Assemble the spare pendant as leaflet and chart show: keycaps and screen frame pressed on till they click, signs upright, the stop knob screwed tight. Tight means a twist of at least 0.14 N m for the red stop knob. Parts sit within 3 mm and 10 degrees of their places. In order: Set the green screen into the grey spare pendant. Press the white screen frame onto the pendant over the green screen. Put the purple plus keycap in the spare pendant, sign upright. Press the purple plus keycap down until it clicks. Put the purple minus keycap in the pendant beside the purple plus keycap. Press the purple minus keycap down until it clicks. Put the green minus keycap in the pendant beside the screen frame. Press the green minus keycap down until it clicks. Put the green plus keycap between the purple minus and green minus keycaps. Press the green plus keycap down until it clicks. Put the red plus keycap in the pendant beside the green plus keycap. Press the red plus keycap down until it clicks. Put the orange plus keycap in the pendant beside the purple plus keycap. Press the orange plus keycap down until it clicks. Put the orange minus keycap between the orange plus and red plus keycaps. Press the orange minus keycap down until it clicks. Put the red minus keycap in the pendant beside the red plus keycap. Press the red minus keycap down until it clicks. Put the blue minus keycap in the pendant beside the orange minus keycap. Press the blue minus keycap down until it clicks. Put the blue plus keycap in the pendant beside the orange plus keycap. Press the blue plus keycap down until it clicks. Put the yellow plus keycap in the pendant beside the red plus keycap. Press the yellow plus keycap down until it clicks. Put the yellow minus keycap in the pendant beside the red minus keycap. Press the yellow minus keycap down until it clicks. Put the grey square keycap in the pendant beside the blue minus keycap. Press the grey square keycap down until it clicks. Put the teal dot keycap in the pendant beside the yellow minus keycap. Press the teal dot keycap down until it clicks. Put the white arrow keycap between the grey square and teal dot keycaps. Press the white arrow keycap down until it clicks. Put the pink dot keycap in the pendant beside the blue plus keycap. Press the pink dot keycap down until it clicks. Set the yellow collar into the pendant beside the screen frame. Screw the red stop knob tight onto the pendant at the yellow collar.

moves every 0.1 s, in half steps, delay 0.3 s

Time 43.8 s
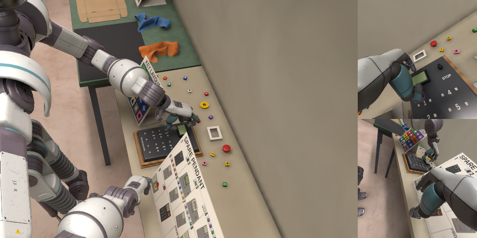C547 R466799428502600507536493593070t521513653i530603655m506604655e422681314 L509809526504600501404504472029t524476634i525408635m508445587e400764601

hold
hold
L500470500
L500444500
L502450500
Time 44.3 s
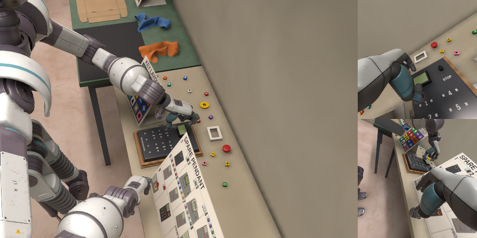C547 R466799428502600507536493593070t521513653i530603655m506604655e422681314 L509807526504600501404504472030t524477633i525408635m508446593e401763601

hold
hold
hold
hold
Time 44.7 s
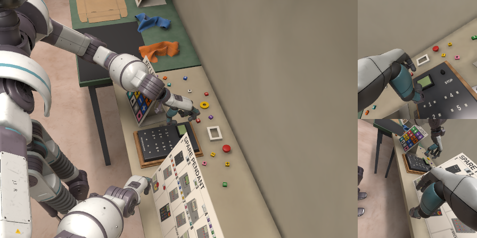C547 R466799428502600507536493593070t521513653i530603655m506604655e422681314 L509799526504600501404504472030t524477633i525408635m508446593e403762602

hold
Lt500500502i499498503m500500501
Lt500505510i499491512m499499514
Lt500518518i501477518m498488538
Lt501531517i503471515m498453556
Lt499530509i505477507m498429545
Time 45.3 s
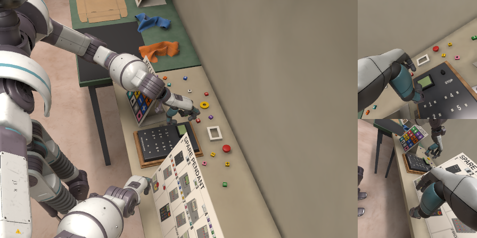C547 R466799428502600507536493593070t521513653i530603655m506604655e422681314 L509799526504600501404504472031t524477634i524406637m508446594e403762602

Lt497518501i505490500m499438521
Lt497507499i503495499m500467503
Lt498503499m500488499
Lm500496500
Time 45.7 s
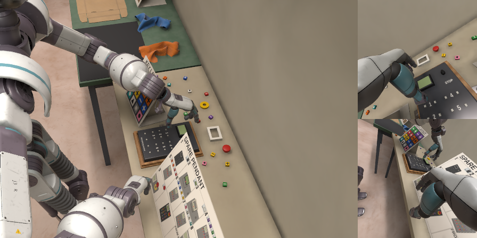C547 R466799428502600507536493593070t521513653i530603655m506604655e422681314 L509799526503600501404504472095t525506653i527375655m506405652e403762602

hold
L500500498e510486511
Le524466527
Le534450535
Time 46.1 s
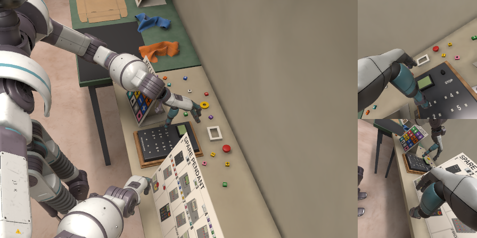C547 R466799428502600507536493593070t521513653i530603655m506604655e422681314 L509799526504600501404504472119t522513652i530372654m506370654e403762602

L500502502e536446538
Le537444534
Le535444532
Le536444528
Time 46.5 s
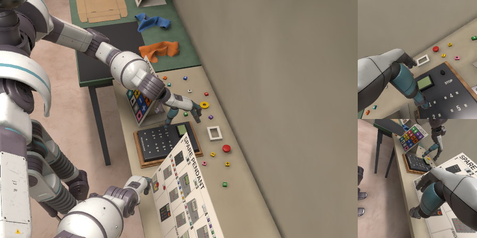C547 R466799428502600507536493593070t521513653i530603655m506604655e422681314 L509799526504600501404504472119t521514652i530372654m506369655e407756606

Le537444526
Le535444523
Le536442519
Le537440518
